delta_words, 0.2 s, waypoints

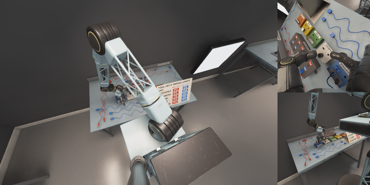R -120 871 527, 63 76 17, -38 48 -79, 38, tips 0 -32 158, 30 125 157, 0 29 160, -30 125 157. Camera 1888, 0 85 53, 100 0 0

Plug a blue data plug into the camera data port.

R right 17 down 16 near 5 tipnear 6 ccw 6 open 1t500499500i500500500r500500500
